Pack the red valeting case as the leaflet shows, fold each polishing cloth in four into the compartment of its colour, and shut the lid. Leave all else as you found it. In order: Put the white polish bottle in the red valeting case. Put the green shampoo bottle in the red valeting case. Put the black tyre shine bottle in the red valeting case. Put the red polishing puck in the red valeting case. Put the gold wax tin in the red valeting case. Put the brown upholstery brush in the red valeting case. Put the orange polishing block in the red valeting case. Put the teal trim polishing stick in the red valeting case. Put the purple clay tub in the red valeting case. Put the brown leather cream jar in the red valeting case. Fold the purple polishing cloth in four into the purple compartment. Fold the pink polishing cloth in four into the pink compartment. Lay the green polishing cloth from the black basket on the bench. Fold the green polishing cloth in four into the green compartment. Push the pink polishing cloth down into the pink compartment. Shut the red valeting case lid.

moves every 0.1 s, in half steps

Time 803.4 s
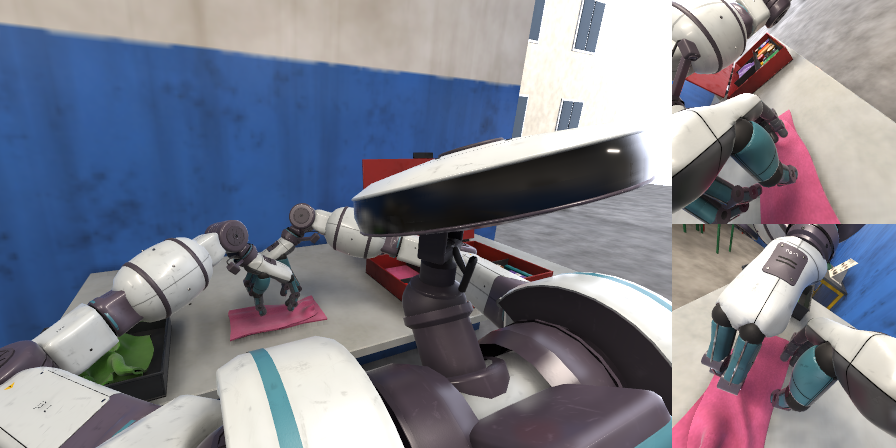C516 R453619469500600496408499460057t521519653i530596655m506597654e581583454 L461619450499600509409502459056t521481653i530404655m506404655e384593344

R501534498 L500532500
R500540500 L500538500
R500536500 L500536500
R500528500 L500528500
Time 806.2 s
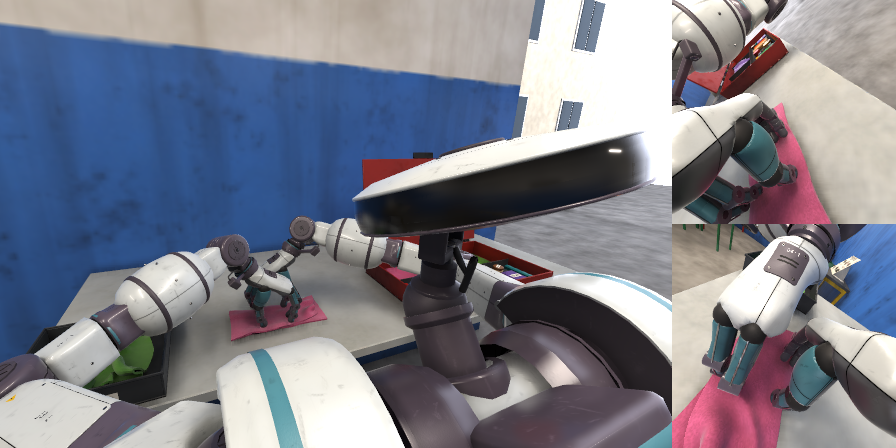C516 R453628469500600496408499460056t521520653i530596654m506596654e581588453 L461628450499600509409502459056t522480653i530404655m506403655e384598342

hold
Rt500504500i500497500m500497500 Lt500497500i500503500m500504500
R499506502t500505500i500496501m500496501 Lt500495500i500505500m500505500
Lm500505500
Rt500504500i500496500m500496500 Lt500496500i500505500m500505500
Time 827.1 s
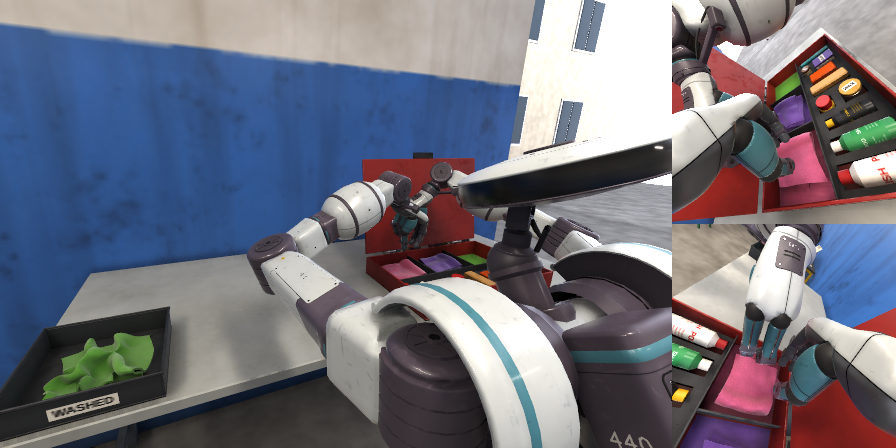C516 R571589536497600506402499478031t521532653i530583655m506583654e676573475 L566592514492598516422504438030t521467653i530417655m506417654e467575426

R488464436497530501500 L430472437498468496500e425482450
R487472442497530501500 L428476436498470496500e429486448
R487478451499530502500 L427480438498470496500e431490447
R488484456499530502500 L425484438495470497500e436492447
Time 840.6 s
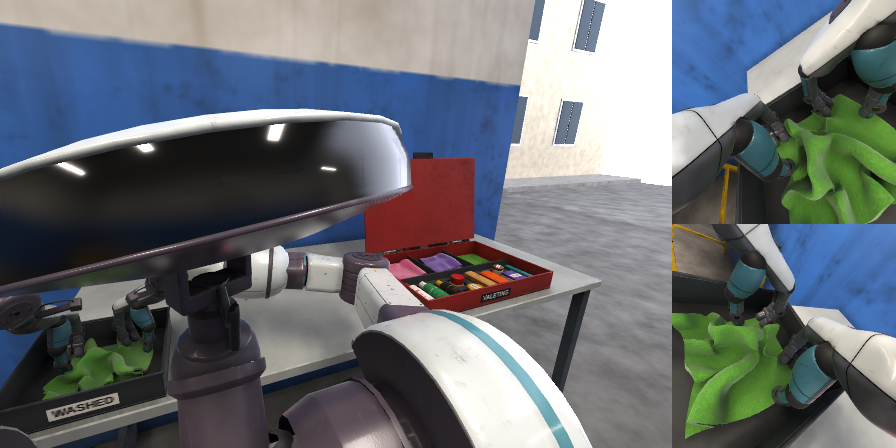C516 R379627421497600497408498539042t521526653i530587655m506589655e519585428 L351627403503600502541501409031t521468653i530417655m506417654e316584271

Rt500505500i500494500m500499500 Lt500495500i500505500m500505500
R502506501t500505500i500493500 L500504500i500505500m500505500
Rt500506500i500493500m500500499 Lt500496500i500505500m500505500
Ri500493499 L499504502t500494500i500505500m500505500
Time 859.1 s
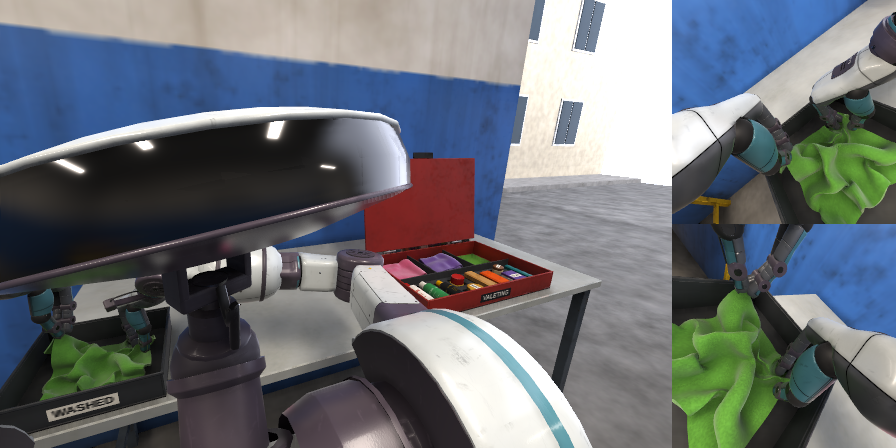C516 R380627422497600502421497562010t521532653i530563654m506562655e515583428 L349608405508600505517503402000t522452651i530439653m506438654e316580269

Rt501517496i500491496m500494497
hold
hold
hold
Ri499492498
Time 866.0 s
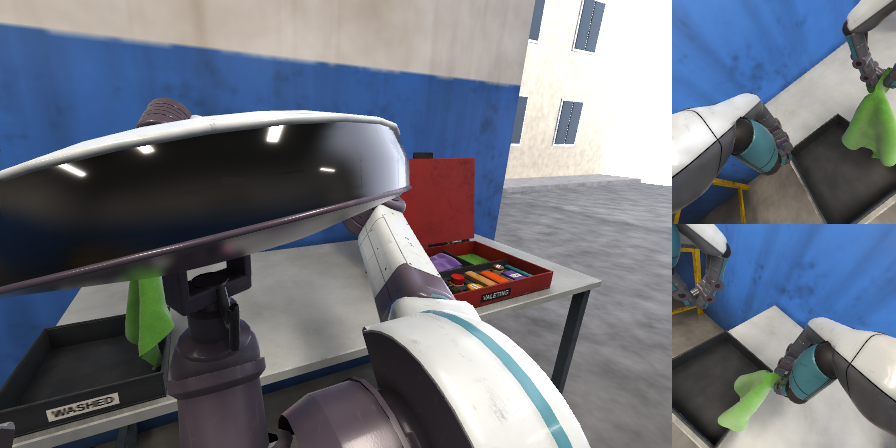C516 R400554415496600497438500579003t521537653i531560654m505560654e522542427 L351554392505600501524500403000t521452651i530438653m506440652e316562278

hold
hold
hold
hold
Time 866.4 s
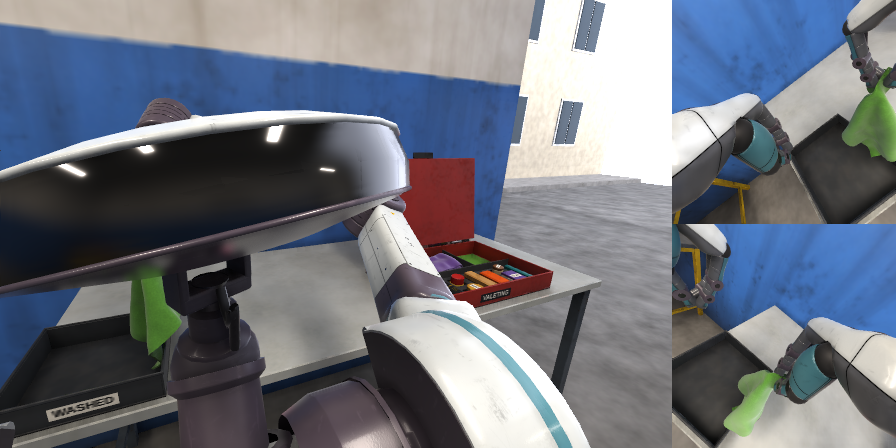C516 R400554415496600497438500579003t521537653i531560654m505560654e522542427 L351554392505600501524500403000t521452651i530438653m506440652e316562278

hold
hold
hold
hold
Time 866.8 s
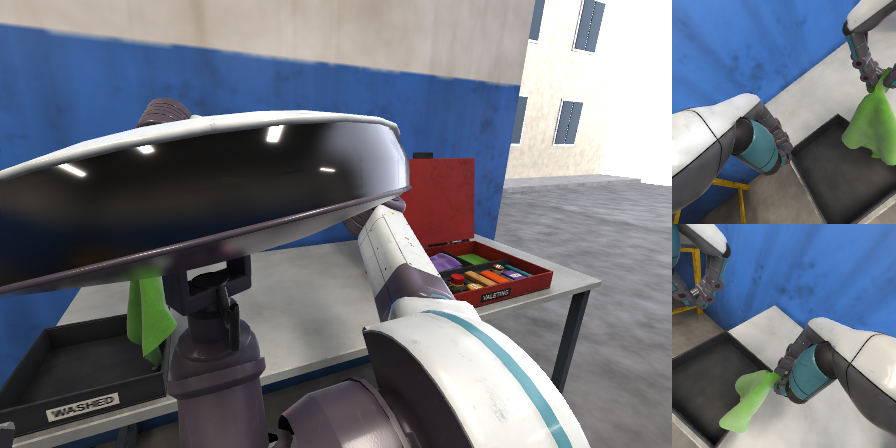C516 R400554415496600497438500579003t521537653i531560654m505560654e522542427 L351554392505600501524500403000t521452651i530438653m506440652e316562278

hold
hold
hold
hold
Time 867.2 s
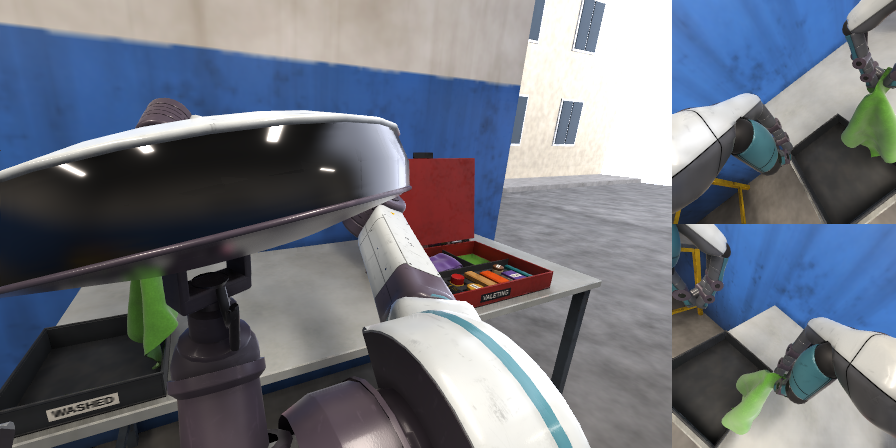C516 R400554415496600497438500579003t521537653i531560654m505560654e522542427 L351554392505600501524500403000t521452651i530438653m506440652e316562278

hold
hold
hold
hold
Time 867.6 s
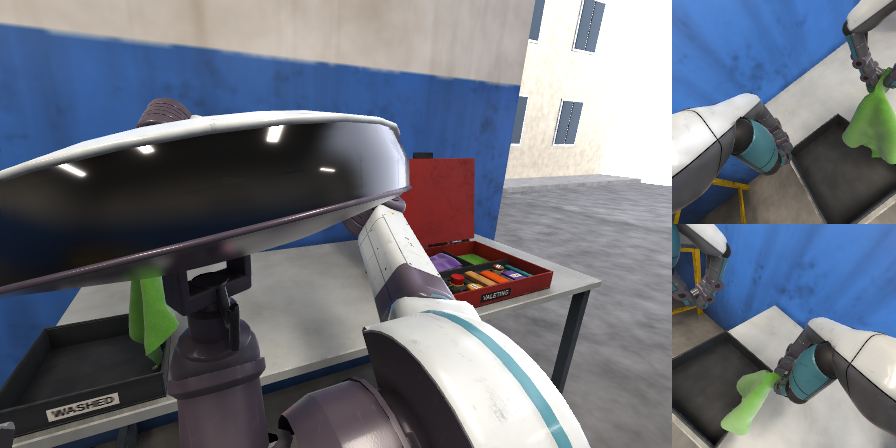C516 R400554415496600497438500579003t521537653i531560654m505560654e522542427 L351554392505600501524500403000t521452651i530438653m506440652e316562278

hold
hold
hold
hold
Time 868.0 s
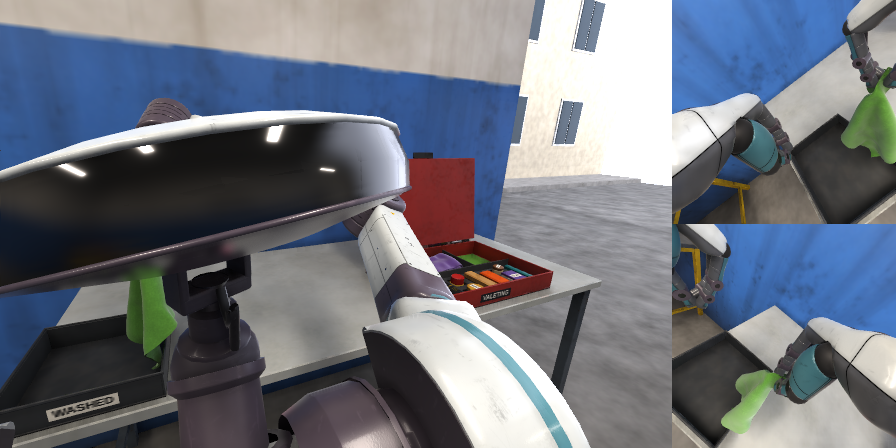C516 R400554415496600497438500579003t521537653i531560654m505560654e522542427 L351554392505600501524500403000t521452651i530438653m506440652e316562278

hold
hold
hold
hold
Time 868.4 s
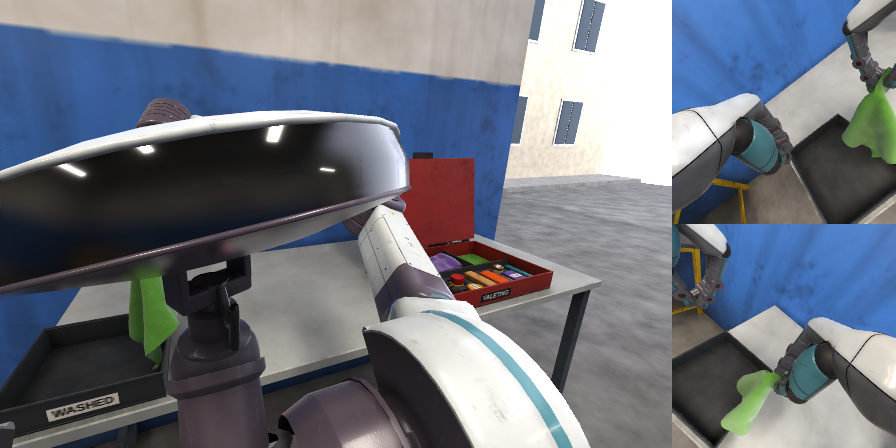C516 R400554415496600497438500579003t521537653i531560654m505560654e522542427 L351554392505600501524500403000t521452651i530438653m506440652e316562278

hold
hold
hold
hold
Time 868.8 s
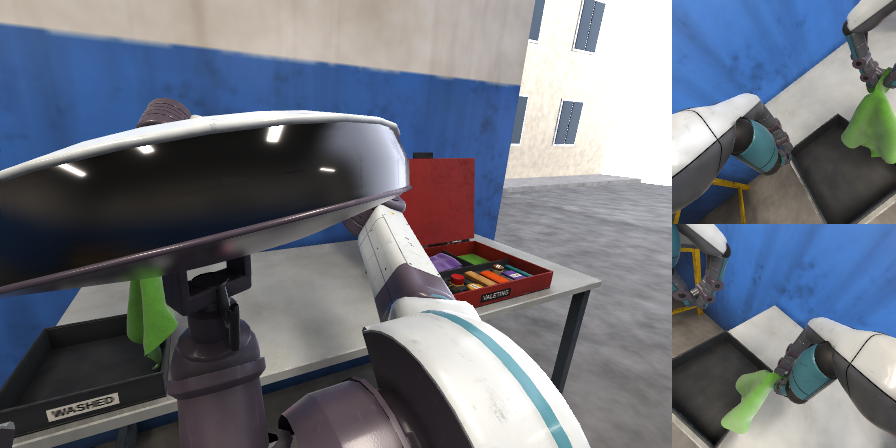C516 R400554415496600497438500579003t521537653i531560654m505560654e522542427 L351554392505600501524500403000t521452651i530438653m506440652e316562278

hold
hold
hold
hold
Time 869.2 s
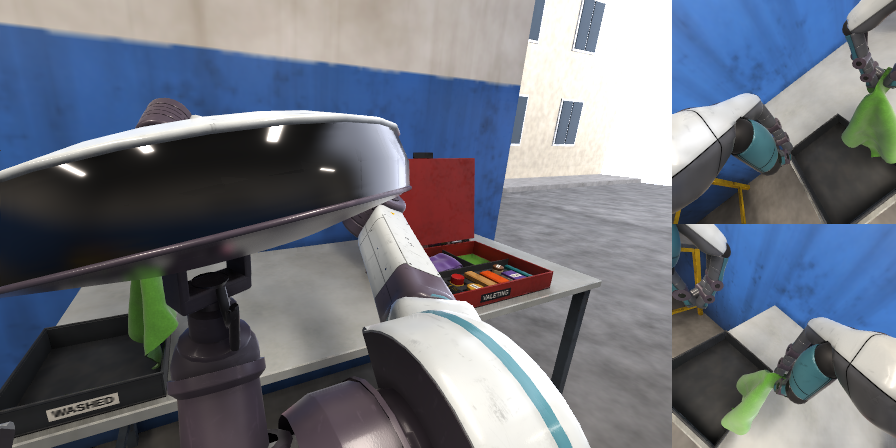C516 R400554415496600497438500579003t521537653i531560654m505560654e522542427 L351554392505600501524500403000t521452651i530438653m506440652e316562278

hold
hold
hold
hold
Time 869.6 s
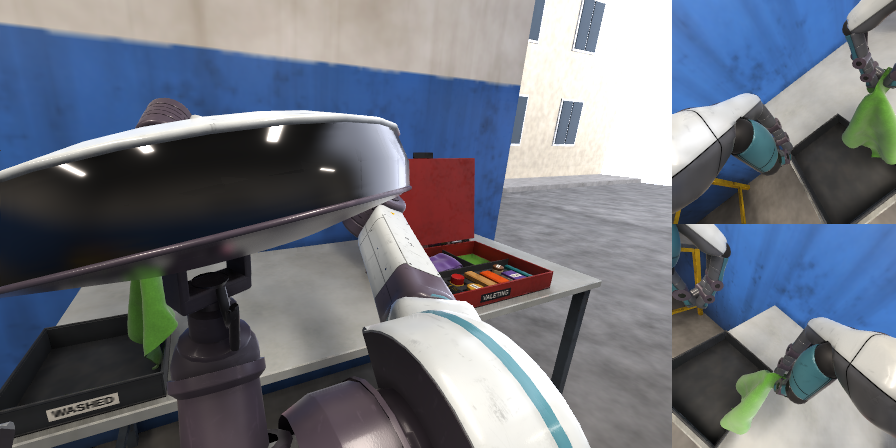C516 R400554415496600497438500579003t521537653i531560654m505560654e522542427 L351554392505600501524500403000t521452651i530438653m506440652e316562278

hold
hold
hold
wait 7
R500498500
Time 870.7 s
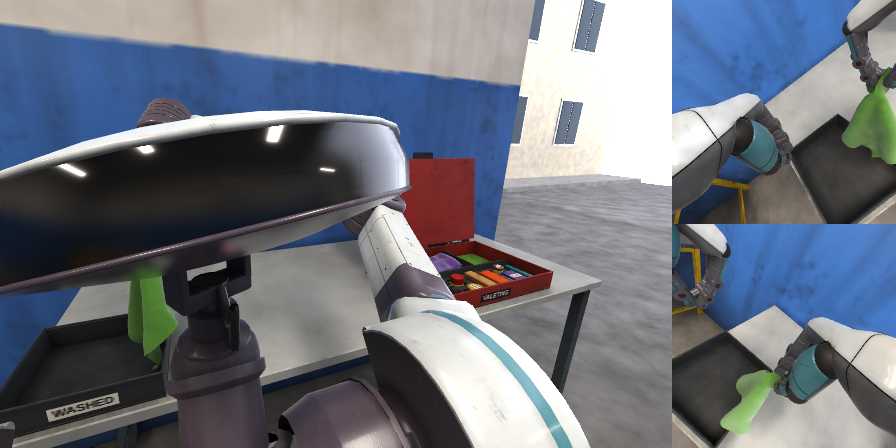C516 R400554415496600497438500579003t521537653i531560654m505560654e522542427 L351554392505600501524500403000t521452651i530438653m506440652e316562278

R499488502500496500500 L501500505502500497500t501495499i500502499m500497501
R501476503500492500500 L503500511501498494500t501507501i500489502m500488502
R501462505500488500500 L507502516503498490500t500520502i500477502m499473504
R504454509500486500500 L510502519505498487500t501522502i500476502m500472502
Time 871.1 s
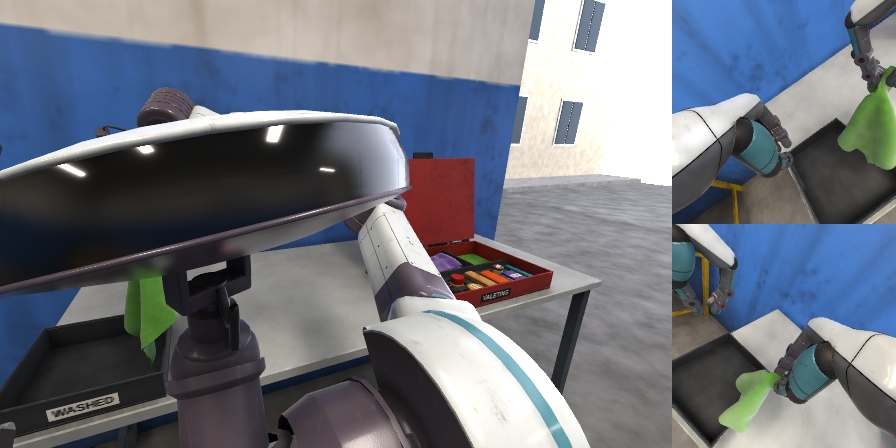C516 R400548416496600497433500574003t522537653i531560654m505560654e522541426 L352554395510599503525500403019t521462653i530424655m505422655e316563279

R505452512500482500500 L509504524506498485500t500517501i500484500m500481500
R508458514502476501500 L512504528504496484500t500508500i500490499
R509470517502474501500 L514504529505496482500
R511482518500476500500 L515504530507496483500
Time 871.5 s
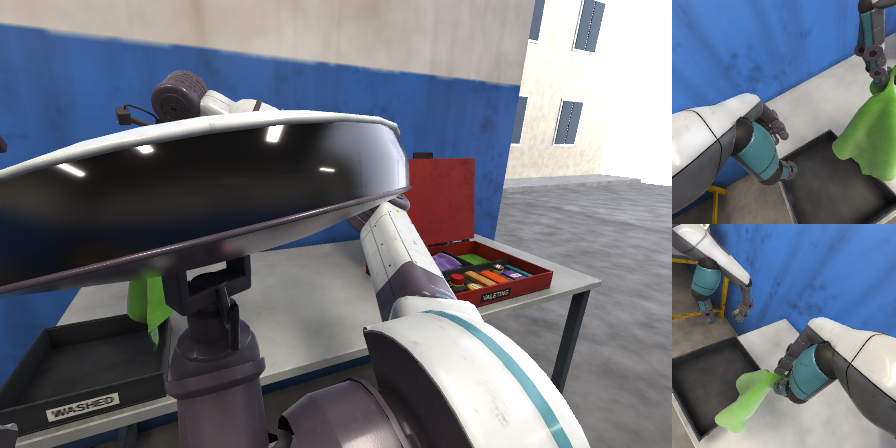C516 R402541419497600497421499562003t522537653i531560654m505560654e524540426 L355555401522597507527501404044t521474653i530410654m506410655e316565281

R513486517500476500500e517508503 L516506528507496483500
R515486518500476500500e520506502 L518506529505496482500e501510510
R519488520500476500500 L523506532505496482500e501508510
R520488521500474500500 L527504534507496483500
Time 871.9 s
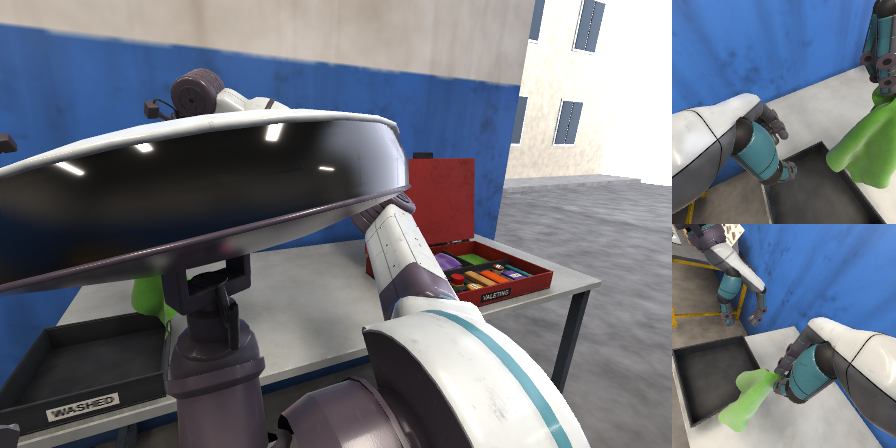C516 R405538422498600497412499547003t523537653i531560654m505560654e527542427 L360556407533594512530501405045t521475653i530409654m506409655e316567283

R522492522500474500500 L530510536507496483500
R521492524500476500500 L529508538506496481500
R521494524500476500500 L529510538505498482500
R523494525500476500500 L529508533507498483500
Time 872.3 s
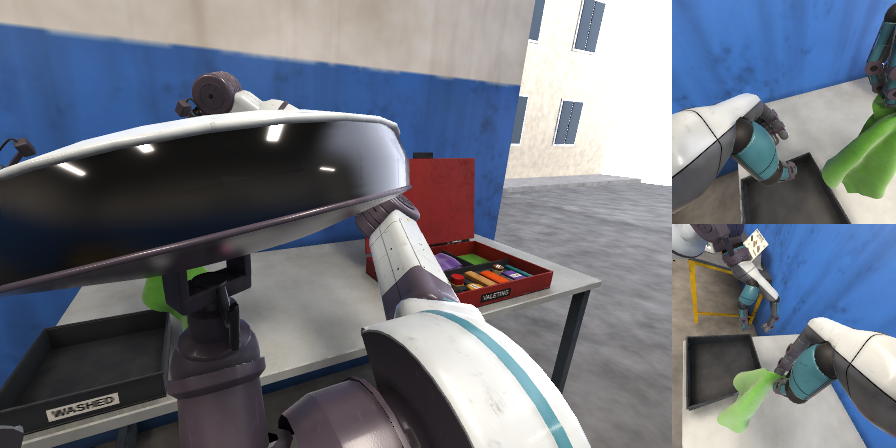C516 R410536427498600497405499530003t523537653i531560654m505560654e530545428 L367557415544588516532501405045t521475653i530409654m506409655e317571288

R524494523500474500500 L532508532507496483500
R525496521500474500500 L532510532507496483500
R523498520501476498500 L533510535506496485500
R522498522501476498500 L533510535504496484500e503514518
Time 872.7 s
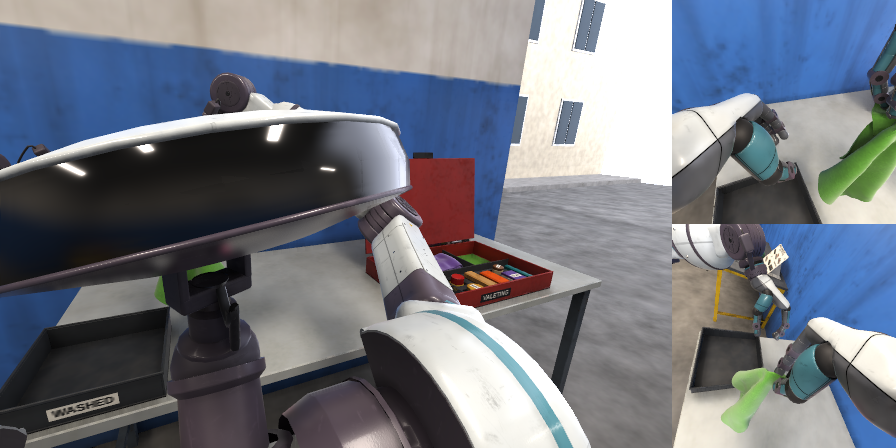C516 R415536432499600498401499512003t524537653i531560654m505560654e532549428 L374559423554582522535502406045t521475653i530409654m506409655e318575292

R522500522500476500500e509508501 L534510533505496482500e504514516
R525502521500476500500 L533508531507496483500e504518516
R526498519502474501500 L536510530506496485500e506520517
R523500520501474498500 L537512528506496485500e507520520
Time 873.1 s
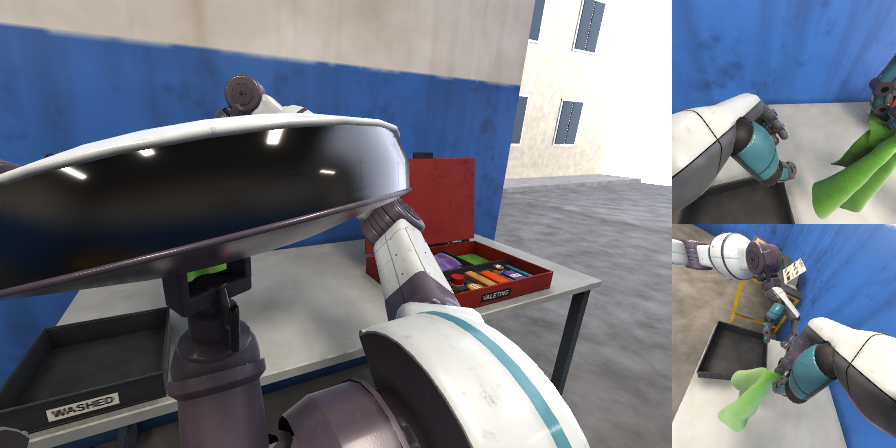C516 R420536436498600499400498493003t524537653i531560654m505560654e534551429 L382561429562574526538501407045t521475653i530409654m506409655e319578296

R525500521501476498500 L536508530506498485500e508518518
R525504521501476498500 L536510530504498484500e509520521
R527500520500476500500 L539508529505498487500e509516524
R526504519500476500500 L540510527503498490500
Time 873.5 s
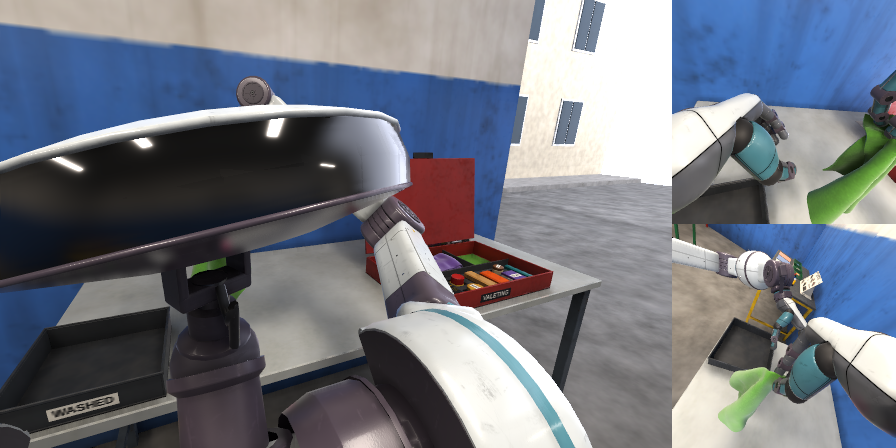C516 R426536441499600499403499475003t524537653i531560654m505560654e534552429 L390562436569566530539500408045t521475653i530409654m506409655e321581301

R524504518501476498500 L541508526502498492500
R522504517501478498500 L537510524504498493500
R520502514501482498500 L530510520503498495500
R518502513501484498500 L524508514502498497500
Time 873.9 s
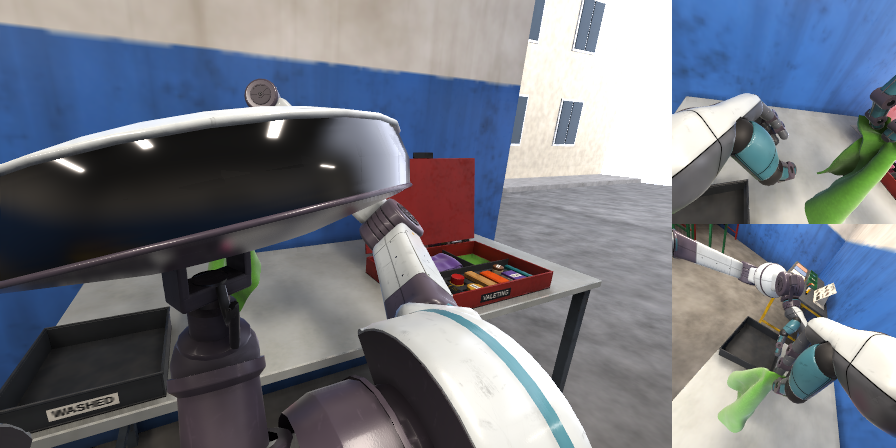C516 R430537444499600500408499461002t525537653i531560654m505559654e534554429 L397564441571563531540500409045t521475653i530409654m506409655e323584307

R513500510500488500500 L519504511502498497500
R509502505500492500500 L514504508
R505500503501496498500 L507502504501500498500
R502500501
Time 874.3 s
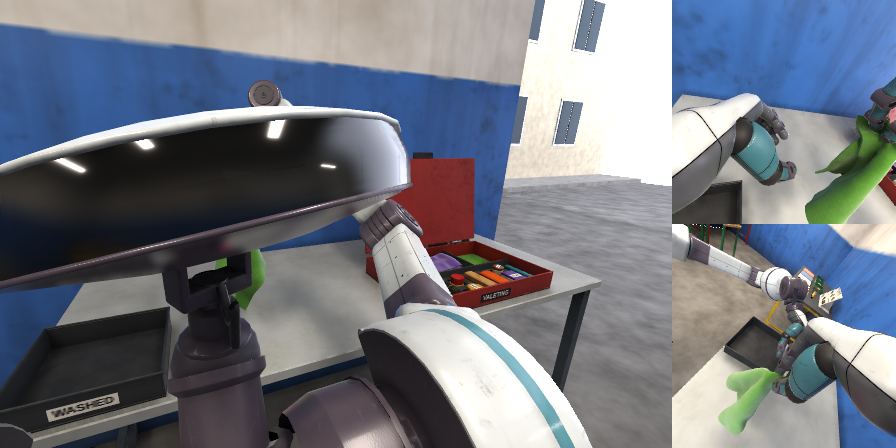C516 R432537446499600500410500456002t525537653i531560654m505559654e533554429 L400565442572562532541500409045t521475653i530409654m506409655e324586309

hold
hold
hold
hold
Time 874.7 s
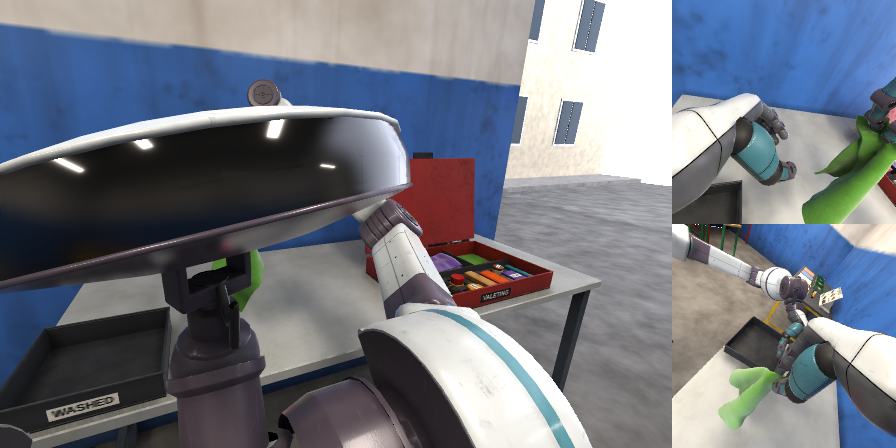C516 R432537445500600500410500456002t525537653i531560654m505559654e533554429 L400565442572561532541500409045t521475653i530409654m506409655e324586309

hold
B500498500
B500493500
B500488500
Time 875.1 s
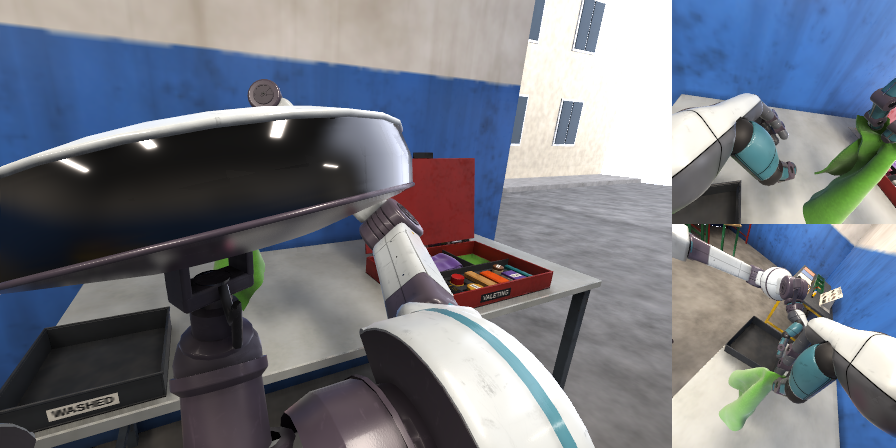C516 R433537446500600500410500456002t525537653i531560654m505559654e534554430 L401565442572561532541500409045t521475653i530409654m506409655e325586309

B500483500
B500478500
B500474500
B500470500
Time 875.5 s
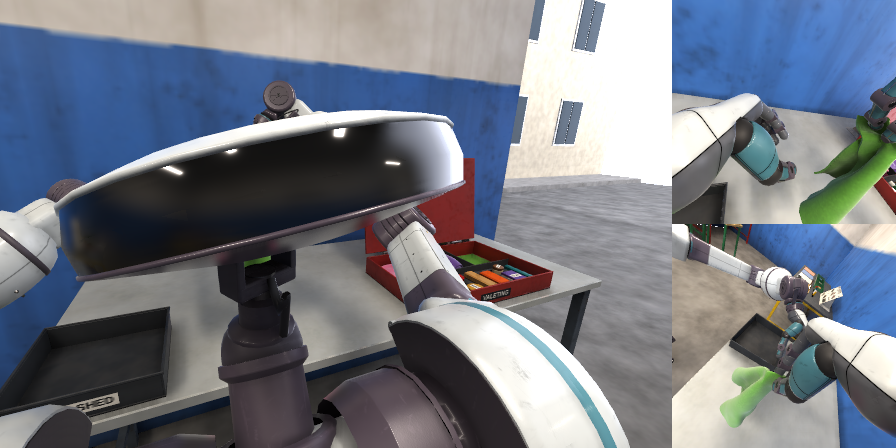C516 R442537450500600500410500456002t525537653i531560654m505559654e542554433 L410565447572561532541500409045t521475653i530409654m506409655e333586313

B500467500
B500465501
B500464500
B500463500
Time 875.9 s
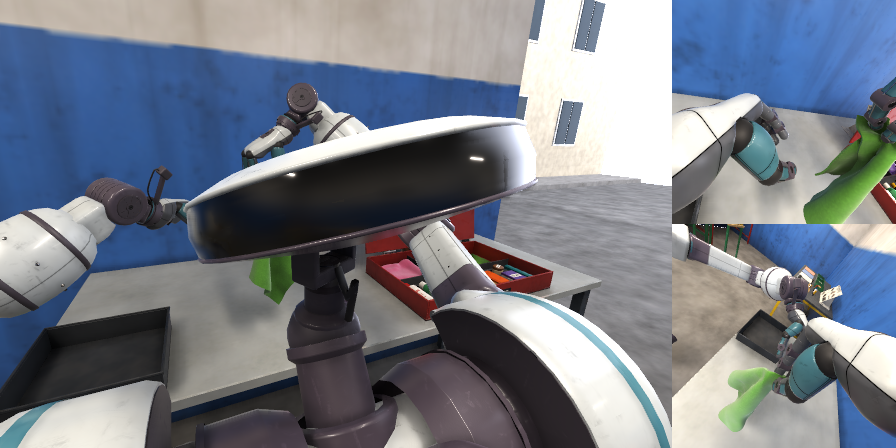C516 R456537456500600500410500456002t525537653i531560654m505559654e555554439 L424565453572561532541500409045t521475653i530409654m506409655e346586318

B500462500
B500462501
B500464500
B501466500
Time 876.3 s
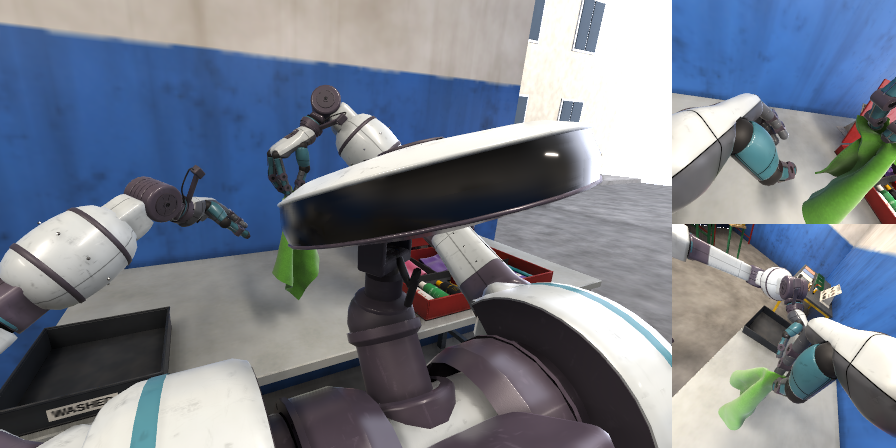C516 R471537463500600500410500456002t525537653i531560654m505559654e570554446 L438565459572562532541500409045t521475653i530409654m506409655e361586325

B501469500
B500472500
B500476500
B500480500
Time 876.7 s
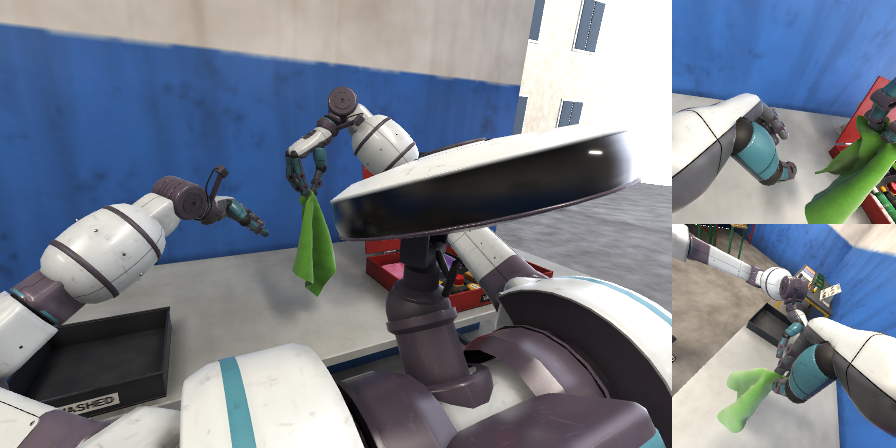C516 R481537467500600500410500456002t525537653i531560654m505559654e581554451 L449565464572562532541500409045t521475653i530409654m506409655e372586330

B500484500
B500490500
B500495500
hold
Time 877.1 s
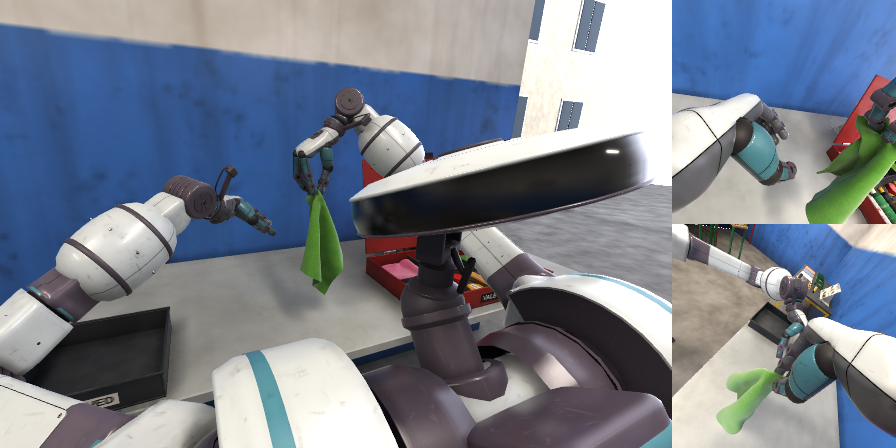C516 R484537469500600500410500456002t525537653i531560654m505559654e585554453 L452565466572562532541500409045t521475653i530409654m506409655e376586332

hold
hold
hold
hold
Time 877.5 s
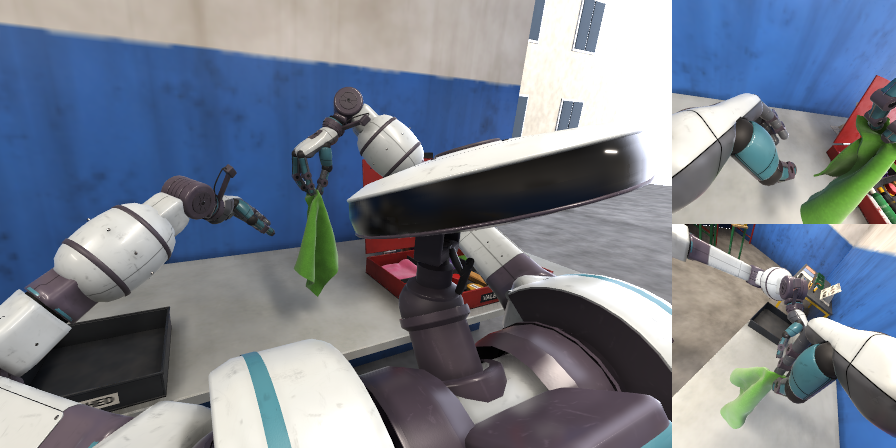C516 R484537469500600500410500456002t525537653i531560654m505559654e585554453 L452565465572561532541500409045t521475653i530409654m506409655e376586332

hold
hold
hold
hold
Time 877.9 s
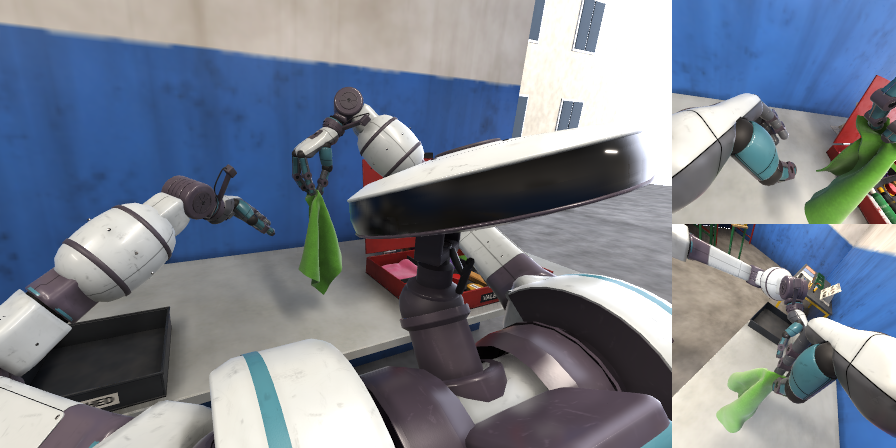C516 R484537469500600500410500456002t525537653i531560654m505559654e585554453 L452565465572561532541500409045t521475653i530409654m506409655e376586332

hold
hold
hold
hold
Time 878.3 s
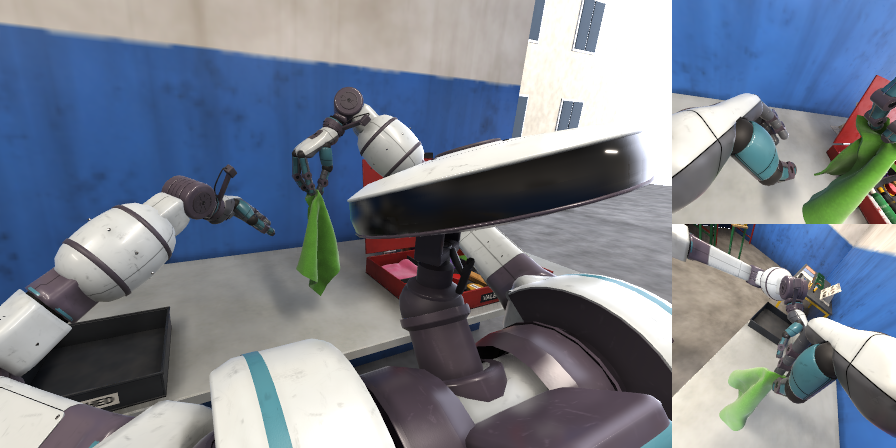C516 R484537469500600500410500456002t525537653i531560654m505559654e585554453 L452565465572561532541500409045t521475653i530409654m506409655e376586332

hold
hold
hold
hold
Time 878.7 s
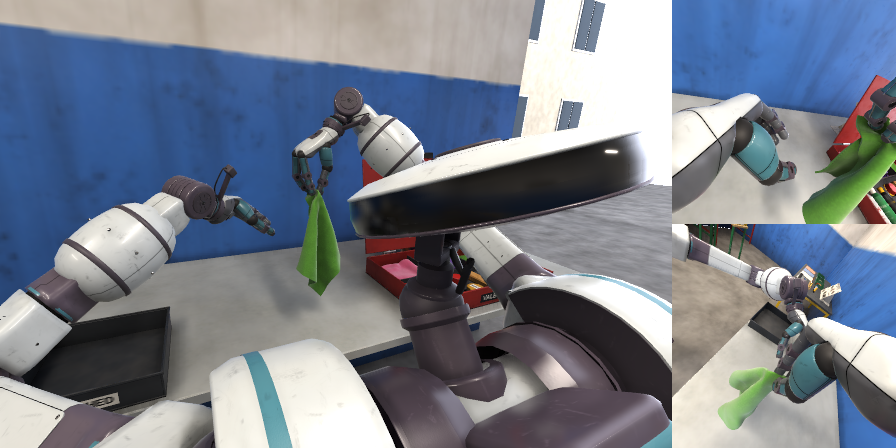C516 R484537469500600500410500456002t525537653i531560654m505559654e585554453 L452565465572561532541500409045t521475653i530409654m506409655e376586332

hold
hold
hold
hold
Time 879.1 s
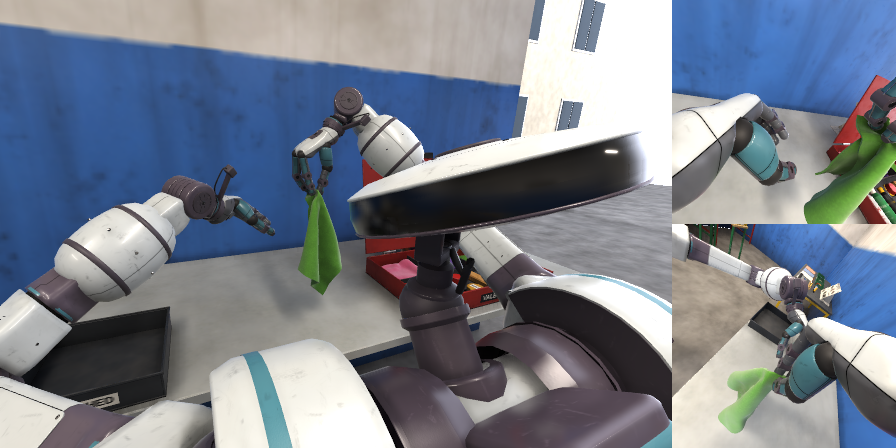C516 R484537469500600500410500456002t525537653i531560654m505559654e585554453 L452565465572561532541500409045t521475653i530409654m506409655e376586332

hold
hold
hold
hold
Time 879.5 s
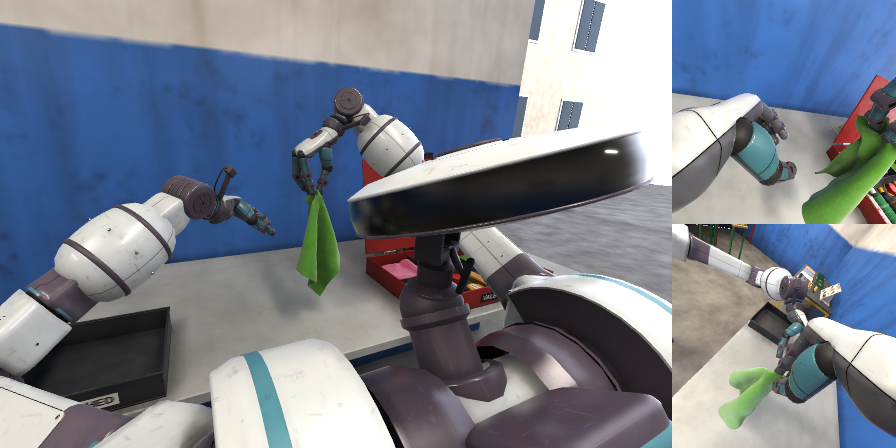C516 R484537469500600500410500456002t525537653i531560654m505559654e585554453 L452565465572561532541500409045t521475653i530409654m506409655e376586332

hold
hold
hold
hold
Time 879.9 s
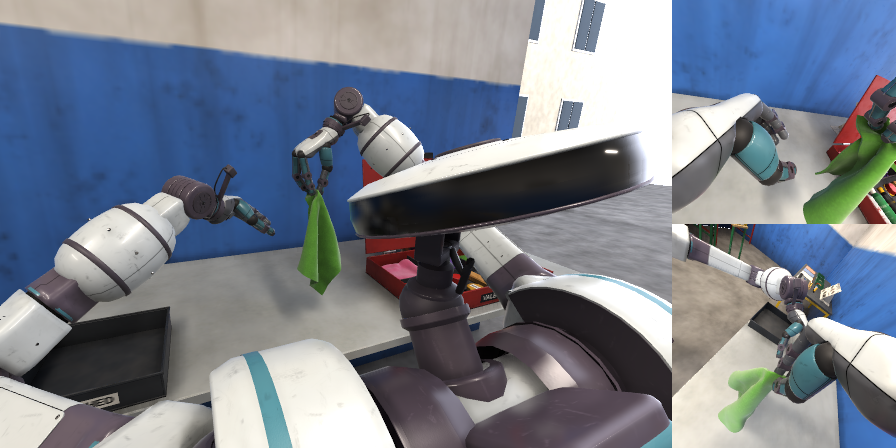C516 R484537469500600500410500456002t525537653i531560654m505559654e585554453 L452565465572561532541500409045t521475653i530409654m506409655e376586332

hold
hold
hold
hold
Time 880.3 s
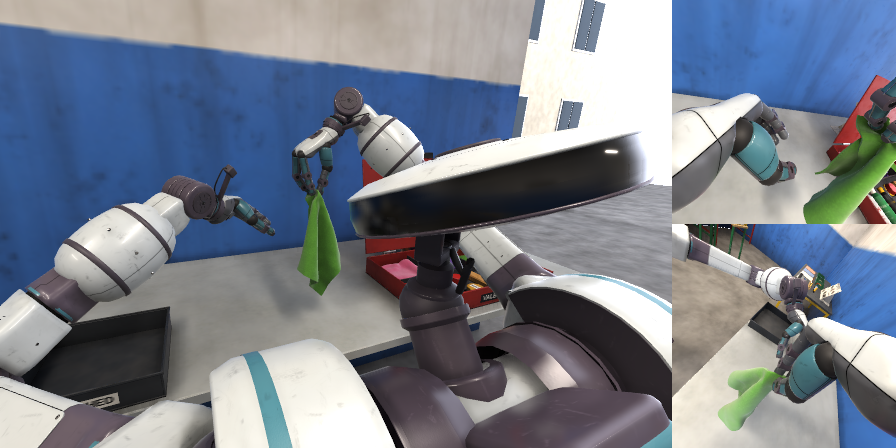C516 R484537469500600500410500456002t525537653i531560654m505559654e585554453 L452565465572561532541500409045t521475653i530409654m506409655e376586332

hold
hold
hold
hold
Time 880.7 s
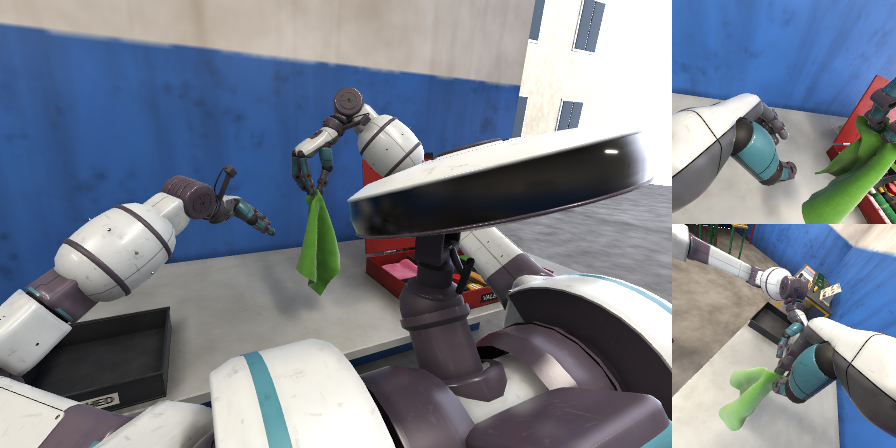C516 R484537469500600500410500456002t525537653i531560654m505559654e585554453 L452565465572561532541500409045t521475653i530409654m506409655e376586332

hold
hold
hold
hold
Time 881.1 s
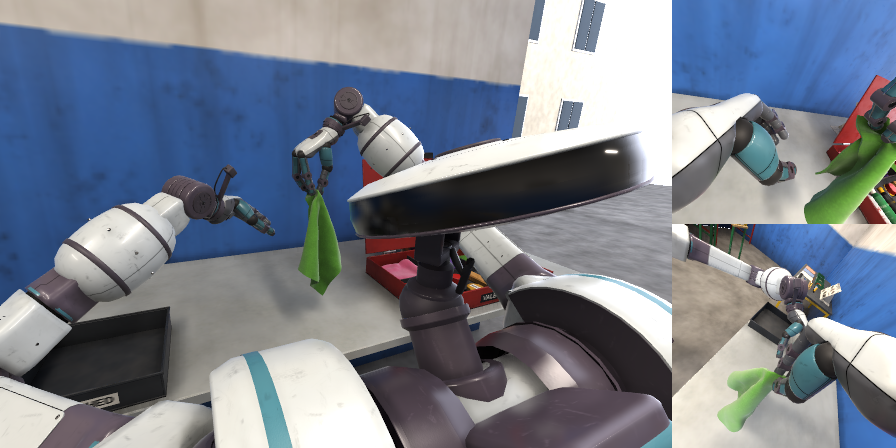C516 R484537469500600500410500456002t525537653i531560654m505559654e585554453 L452565465572561532541500409045t521475653i530409654m506409655e376586332

hold
hold
hold
hold
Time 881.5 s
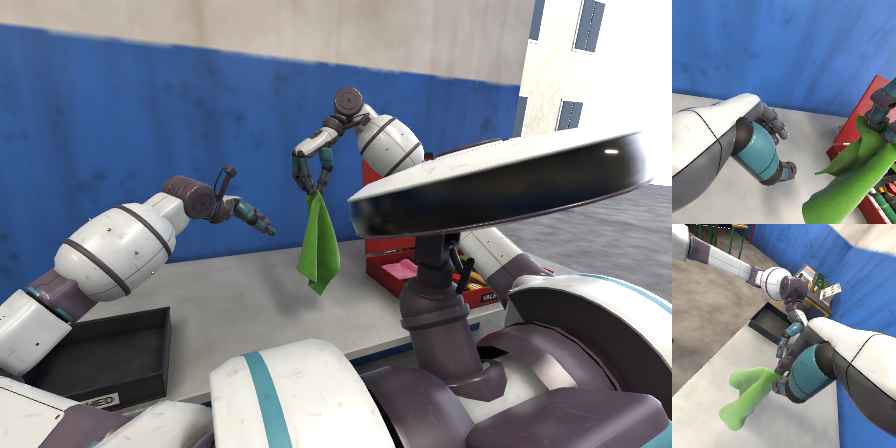C516 R484537469500600500410500456002t525537653i531560654m505559654e585554453 L452565465572561532541500409045t521475653i530409654m506409655e376586332

hold
hold
hold
hold
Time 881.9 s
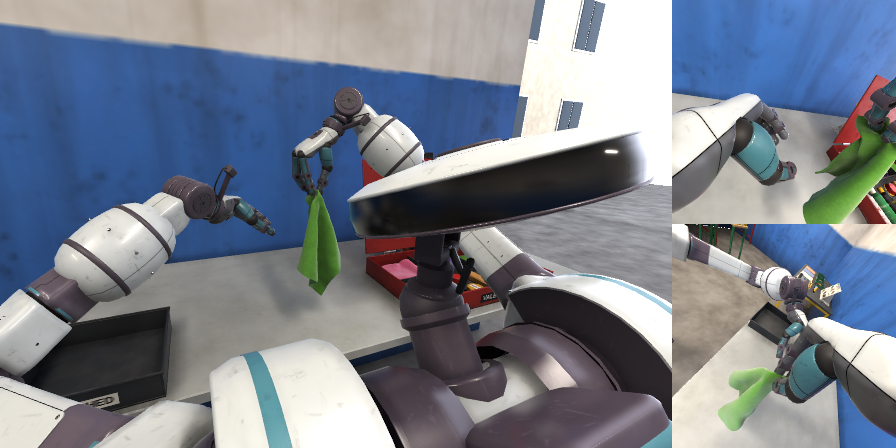C516 R484537469500600500410500456002t525537653i531560654m505559654e585554453 L452565465572561532541500409045t521475653i530409654m506409655e376586332

hold
hold
hold
hold
hold
